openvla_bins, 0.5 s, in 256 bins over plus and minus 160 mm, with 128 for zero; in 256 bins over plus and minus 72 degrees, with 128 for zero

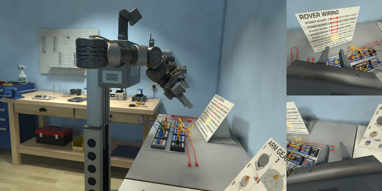R 197 40 902, 67 69 28, 23 16 -96, 32. L 347 -70 1606, 55 78 -30, -59 11 -80, 32. Base. Camera 513, 3 -99 -16

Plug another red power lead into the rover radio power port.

128 128 128 128 128 128 75 128 128 128 128 128 128 75 128 128 123
